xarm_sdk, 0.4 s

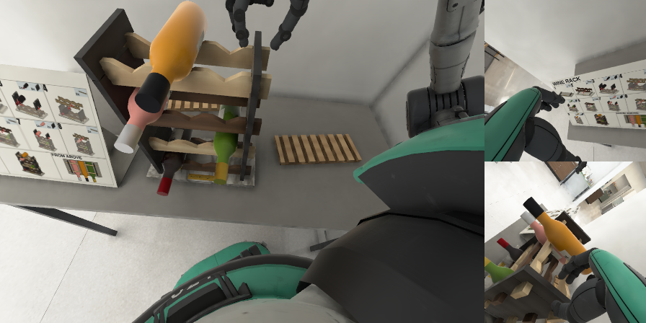R 386 -204 380, 23 -1 -97, 48 87 11, 34, tips 15 22 125, 24 71 126, 6 71 126, -10 41 65, -22 39 59. L 484 355 426, 0 0 -100, -100 0 0, 96, tips 15 12 123, 21 -106 124, 4 -106 125, -13 -107 122, -28 -104 102. Base. Head -27 50. Camera 130 -35 500, 45 -29 -84, -45 -89 7
right.set_servo_cartesian([386.1, -204.4, 379.9, 173.8, 11.6, 149.7])
right.set_gripper_position(303)
right.move_thumb(15.0, 22.1, 124.8)
right.move_index(23.6, 71.2, 126.1)
right.move_middle(6.0, 71.5, 125.7)
right.move_ring(-10.3, 40.7, 65.3)
right.move_little(-21.6, 39.4, 59.0)
left.set_servo_cartesian([484.1, 355.5, 425.6, 180.0, 0.0, -90.0])
left.set_gripper_position(850)
left.move_thumb(15.0, 12.0, 123.1)
left.move_index(21.1, -105.7, 124.2)
left.move_middle(4.0, -106.2, 125.3)
left.move_ring(-12.6, -106.9, 121.5)
left.move_little(-28.1, -104.4, 102.2)
base.move(0.0, 0.0, 0.0)
head.move(-26.9, 50.0)

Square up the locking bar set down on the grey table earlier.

right.set_servo_cartesian([386.0, -242.2, 405.6, 173.8, 11.6, 149.7])
right.move_thumb(15.1, 22.1, 124.8)
right.move_index(23.6, 71.3, 126.1)
right.move_middle(6.0, 71.5, 125.6)
right.move_ring(-10.3, 40.6, 66.4)
right.move_little(-21.3, 39.5, 58.9)
left.set_servo_cartesian([484.2, 355.6, 425.5, 179.9, 0.0, -90.0])
head.move(-26.8, 50.0)
